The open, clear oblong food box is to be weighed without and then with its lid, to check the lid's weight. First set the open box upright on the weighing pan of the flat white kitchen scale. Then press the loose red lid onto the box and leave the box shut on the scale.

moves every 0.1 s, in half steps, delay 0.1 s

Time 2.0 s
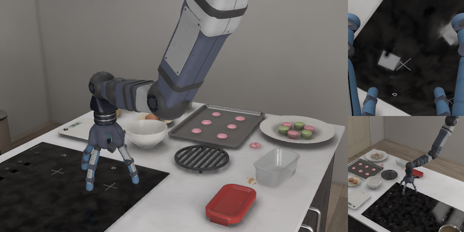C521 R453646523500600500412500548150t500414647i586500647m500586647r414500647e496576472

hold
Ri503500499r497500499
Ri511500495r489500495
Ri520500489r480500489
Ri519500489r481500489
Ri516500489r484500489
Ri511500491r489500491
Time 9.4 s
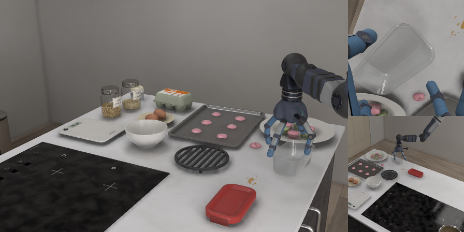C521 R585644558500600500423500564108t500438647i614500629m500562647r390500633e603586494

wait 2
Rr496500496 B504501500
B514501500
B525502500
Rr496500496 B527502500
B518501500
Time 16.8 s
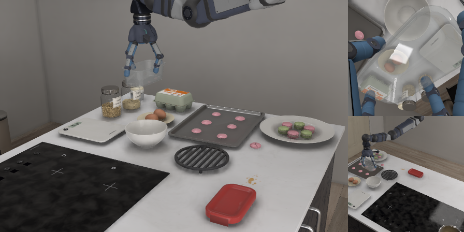C521 R469597621500600500417500556078t500451646i591500644m500546646r407500644e513544571

B500559519
B500553517
B500546515
B501538513
B501530510
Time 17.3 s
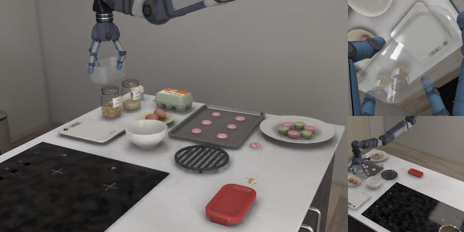C521 R438597632500600500413500550078t500451646i591500644m500546646r407500644e485544586

B501519508
hold
hold
hold
hold
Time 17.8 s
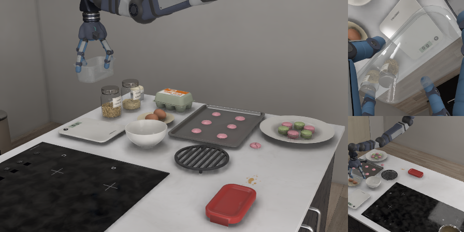C521 R429597635500600500412500548078t500451646i591500644m500546646r407500644e477544590

hold
R500500500
R500508500e500508500
R500520500e500520500
R500532500e500534500
R500542500e500542500
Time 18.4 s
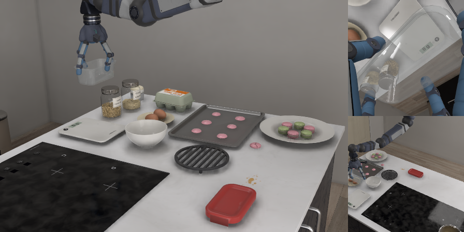C521 R429600635500600500412500548078t500451646i591500644m500546646r407500644e477546590

R500552500e500546500
R500554500e500546500
R500546500e500544500
R500540500e500542500
R500538500e500540500
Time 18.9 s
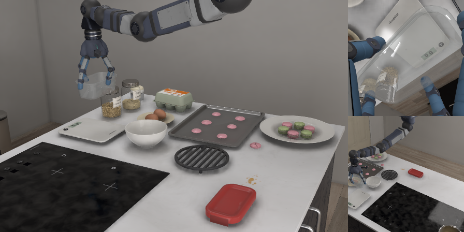C521 R429613635500600500412500548078t500451646i591500644m500546646r407500644e477558590

R500540500e500540500
R499538502e500540500
R500542500e500542500
R500540500e500540500
R500538500e500540500
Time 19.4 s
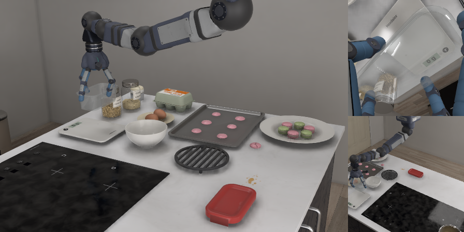C521 R429624635500600500412500548078t500451646i591500644m500546646r407500644e477568590

R500538500e500542500
R500540500e500542500
R500542500e500540500
R500540500e500538500
R500534500e500536500
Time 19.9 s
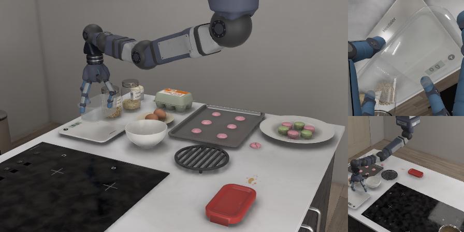C521 R429635635500600500412500548078t500451646i591500644m500546646r407500644e477579590

R500524500e499534502
Re499522502
hold
R499500502
hold
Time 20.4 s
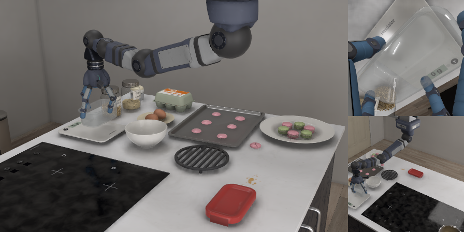C521 R429638635500600500412500548078t500451646i591500644m500546646r407500644e477586590

hold
R498514499
R495528496
R495536496
R496536499
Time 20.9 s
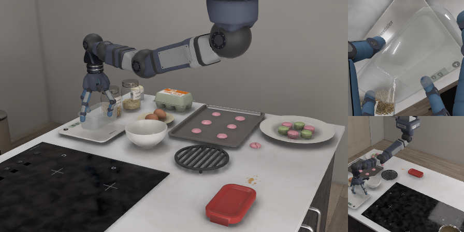C521 R428643635500600500412500548078t500451646i591500644m500546646r407500644e477586589

R500528500
R500518500t500508499m501488498r501500500
R500510500t500503500i499500500m500496500
R499506502t500499500i500500501m500501500r499500500
Ri500500501r500500501
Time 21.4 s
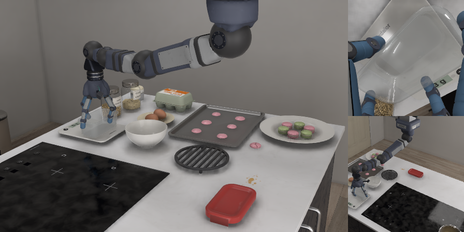C521 R428648635500600500412500548080t500451647i591500644m500547647r407500644e477587589

Rt500499500i499500500r500500501
Rm500501500r501500500
Rt500497500i499500500m500503500r500500499
Rt500493500i505500497m500509500r498500498
R500498500t500491500i512500493m500511500r490500494
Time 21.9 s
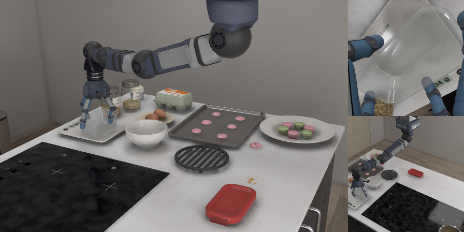C521 R428648635500600500412500548086t500448647i592500644m500549647r406500644e477587589

R500484500t500490500i515500491m500511500r486500491
R500468500t500490500i516500490m500511500r487500491
R501452498t500494500i512500492r489500491
R507444495r492500494
R516452490i503500497
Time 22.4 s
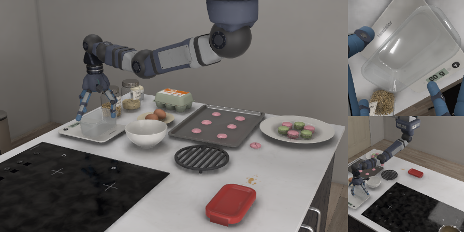C521 R428640634500600500412500548115t500434647i613500631m500565647r389500632e477587589

R524470486
R520486488i502500498
hold
hold
Ri504500497
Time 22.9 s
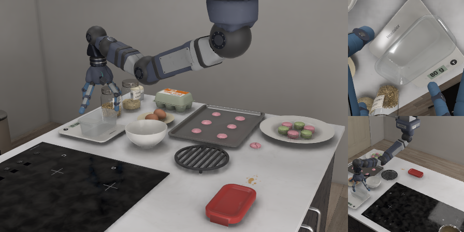C521 R432635632500600500412500548116t500434647i612500631m500566647r386500629e479592588

B500499500
Ri502500498 B499496500
B497491500
B495484500
B494477500
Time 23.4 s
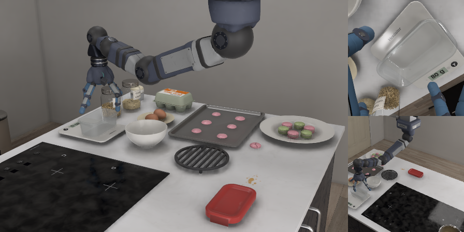C521 R434635630500600500412500548116t500434647i615500629m500566647r386500629e480591587

B492470501
B490464501
B488459501
B487453500
B485448501
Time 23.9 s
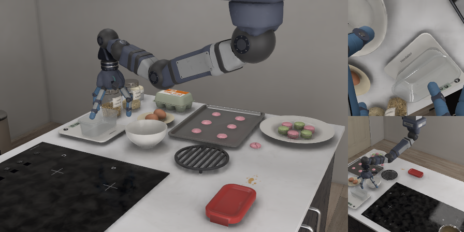C521 R446635616500600500412500548116t500434647i615500629m500566647r386500629e491591574

B484444501
B483440501
B482436501
B481433501
B481432501
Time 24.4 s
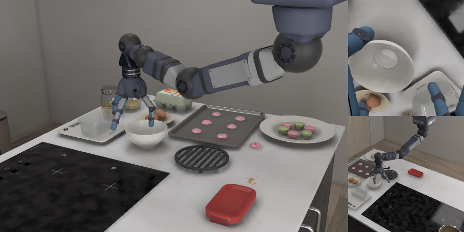C521 R467635591500600500412500547116t500434647i615500629m500566647r386500629e512591550

B480430501
B480429501
B480428501
B480429501
B480430501
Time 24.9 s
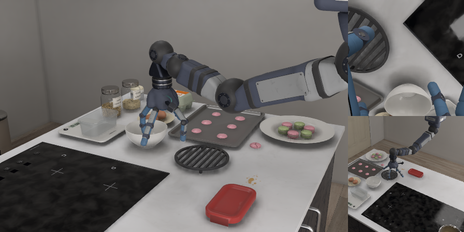C521 R493635561500600500412500547116t500434647i615500629m500566647r386500629e537591520

B481432501
B482434501
B482437501
B483441501
B484445501
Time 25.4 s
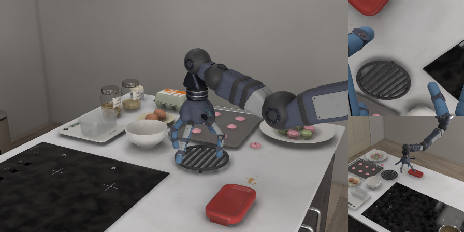C521 R517635533500600500412500547116t500434647i615500629m500566647r386500630e562591492

B486450501
B487455501
B489460501
B491466501
B492472500
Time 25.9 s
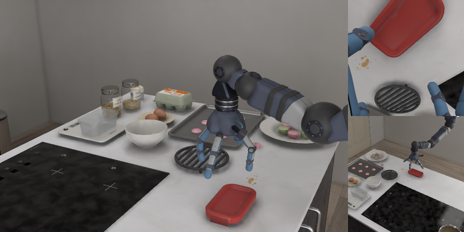C521 R533635513500600500411500546116t500434647i615500629m500566647r386500630e579591472

B494479500
B496486500
B498492500
hold
hold
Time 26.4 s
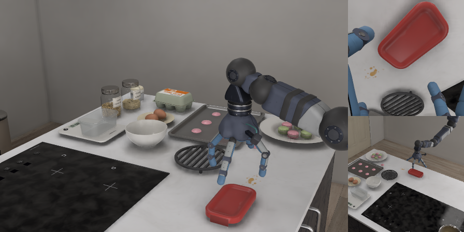C521 R539635507500600500411500546116t500434647i615500629m500566647r386500630e586591464

hold
hold
hold
R497516500
R494536498
R490554497500502500500
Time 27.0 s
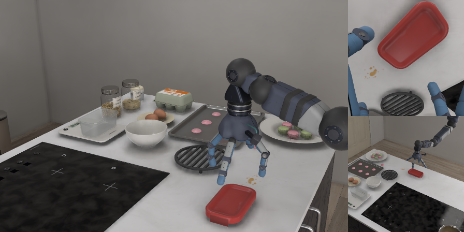C521 R539636507500600500411500546116t500434647i615500629m500566647r386500629e586591464

R488564498
R488562498
R491552498502502501500
R494528498
hold
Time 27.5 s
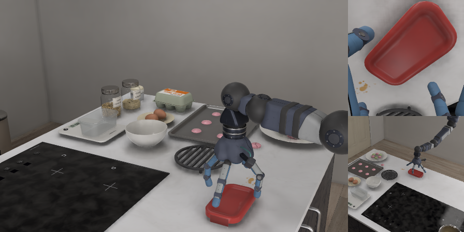C521 R536651506500600500412500548116t500434647i615500629m500566647r386500630e586593462

R499500502
hold
hold
R500518500t500502500m500499500
R500536500m500501500
